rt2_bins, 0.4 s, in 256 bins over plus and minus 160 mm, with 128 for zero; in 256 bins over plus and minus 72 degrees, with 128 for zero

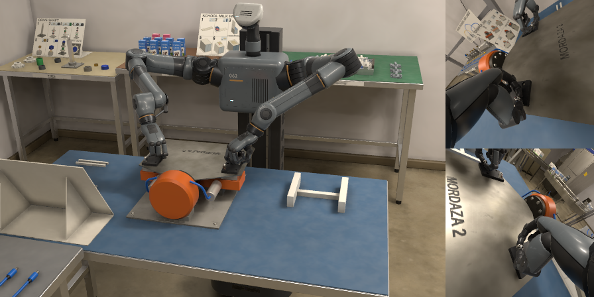R 534 -257 119, -2 -1 -100, 75 66 -3, 0, tips 16 33 107, 25 55 109, 6 44 64, -13 41 57. L 527 54 118, 1 1 -100, -58 82 0, 1, tips 17 -33 107, 25 -56 108, 6 -44 64, -13 -41 58. Base. Camera 2228 515 990, -87 -27 -41, -28 96 -3

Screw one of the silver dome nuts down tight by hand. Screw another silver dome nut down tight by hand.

0 128 127 128 128 127 95 255 128 128 128 128 128 128 128 129 128 128 128 128 128 127 127 128 128 80 255 128 126 128 128 130 128 128 128 128 128 127 127 128 128 128
